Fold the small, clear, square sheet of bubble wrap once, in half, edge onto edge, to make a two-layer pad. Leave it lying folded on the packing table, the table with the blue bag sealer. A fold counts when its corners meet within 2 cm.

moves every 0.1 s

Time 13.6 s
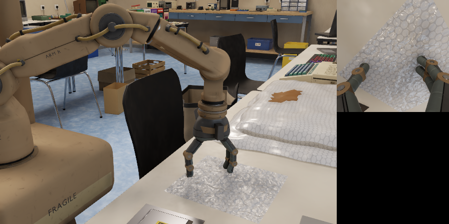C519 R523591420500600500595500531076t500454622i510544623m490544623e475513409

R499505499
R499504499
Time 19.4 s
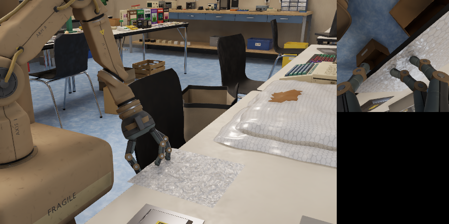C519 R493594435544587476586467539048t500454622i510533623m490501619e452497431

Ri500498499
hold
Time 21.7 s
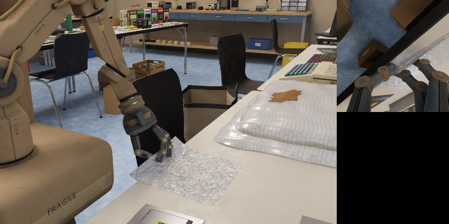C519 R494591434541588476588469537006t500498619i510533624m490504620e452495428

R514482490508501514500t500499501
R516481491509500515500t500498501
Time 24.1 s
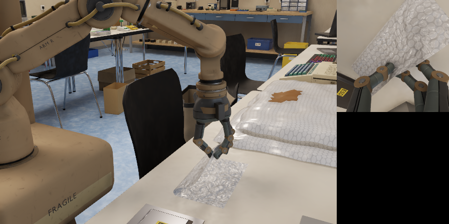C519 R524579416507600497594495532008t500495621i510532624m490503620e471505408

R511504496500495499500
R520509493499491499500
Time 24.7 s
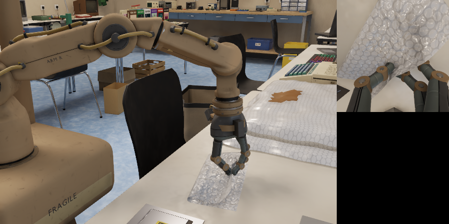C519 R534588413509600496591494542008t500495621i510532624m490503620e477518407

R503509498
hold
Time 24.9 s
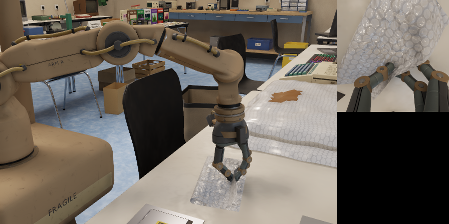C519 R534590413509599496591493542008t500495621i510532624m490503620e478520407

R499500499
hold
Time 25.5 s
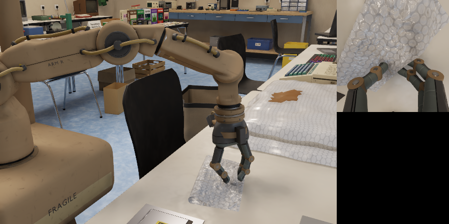C519 R534590413509599496591493542025t500481622i510523623m490518623e478520407

Rt500479500i500510500m500521501
Rt500483500i500516500m500517500
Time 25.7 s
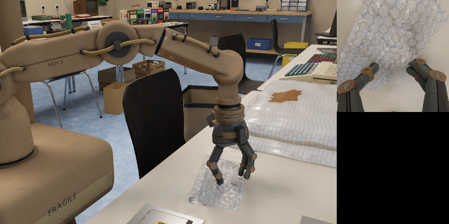C519 R534590413509599496591493542048t500468622i510529623m490531623e478520407

Rt500487500i500515500m500513500
Rt500492500
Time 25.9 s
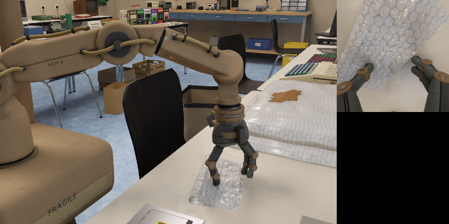C519 R534590413509599496591493542064t500460622i510538623m490539623e478520407

hold
hold
hold
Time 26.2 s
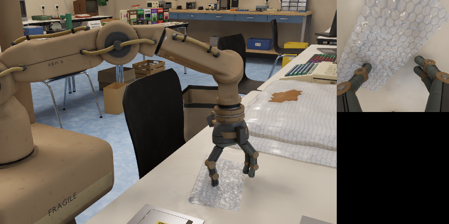C519 R534590413509599496591493542069t500458622i510541623m490541623e478520407

hold
R501499500
R503499501
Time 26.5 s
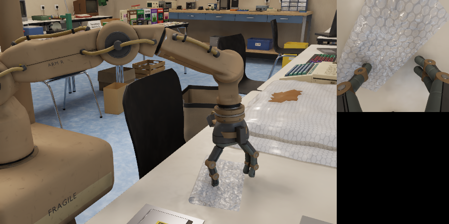C519 R535590413509599496591493542069t500458622i510541623m490541623e478521407

R504499501
R504498501
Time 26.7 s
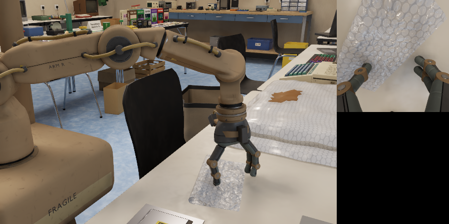C519 R536590413509599495591493542069t500458622i510541623m490541623e478523407

R503497500
R501494500
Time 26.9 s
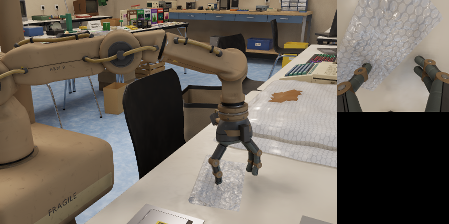C519 R536590413509599495591493542069t500458622i510541623m490541623e479525407

R497484501501502500500
R492474503501505500500
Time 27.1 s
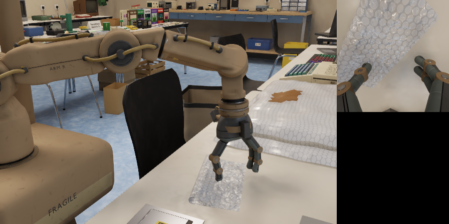C519 R536586414509599496591493540069t500458622i510541623m490541623e478523407

R487468506500507499500
R483466510500509499500
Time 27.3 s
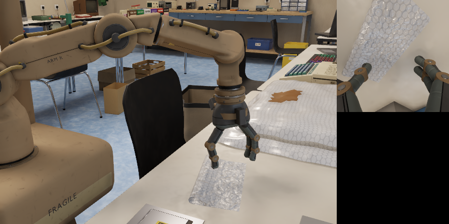C519 R534579415510599495593492536069t500458622i510541623m490541623e476515408

R480466514501510498500
R479468517500511497500
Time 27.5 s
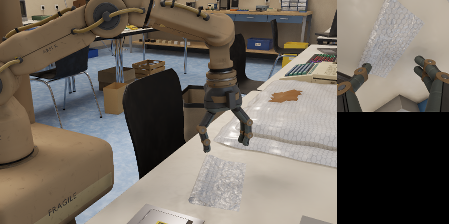C519 R530572418511599495595490528069t500458622i510541623m490541623e472507409

R478473519500511496500
R480478519500510496500
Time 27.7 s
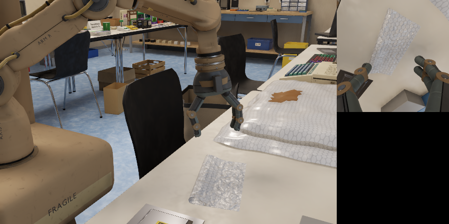C519 R525566423514599494597487520069t500458622i510541623m490541623e466500411

R488487511500506498500
R496496503
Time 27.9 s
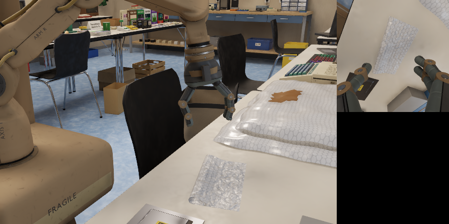C519 R522562426516598493598485515069t500458622i510541623m490541623e463497412

hold
hold
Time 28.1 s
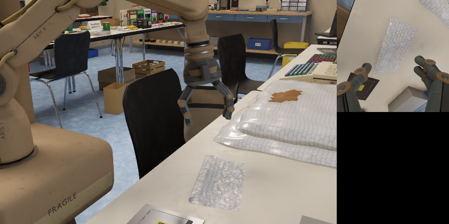C519 R522562426516598493598485515069t500458622i510541623m490541623e463497413

hold
hold
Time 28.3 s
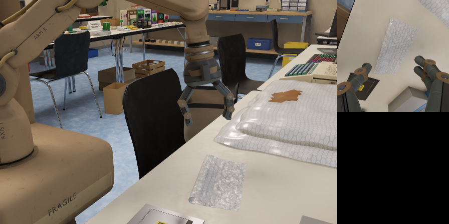C519 R522562426516598493598485515069t500458622i510541623m490541623e463497412

hold
hold
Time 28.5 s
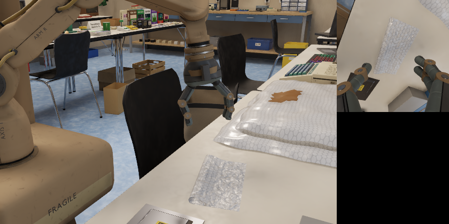C519 R522562426516598493598486515069t500458622i510541623m490541623e463497412

hold
hold
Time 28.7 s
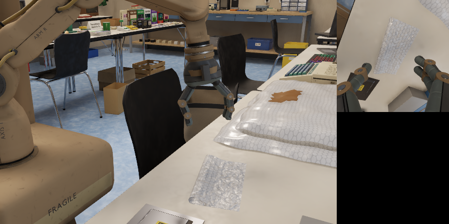C519 R522562426516599493598486515069t500458622i510541623m490541623e463497412

hold
hold
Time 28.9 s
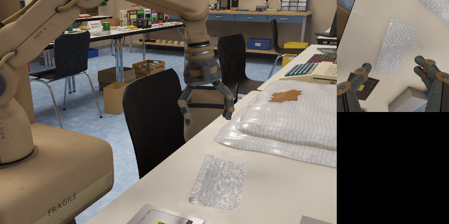C519 R522562426516599493598486515069t500458622i510541623m490541623e463497412

done
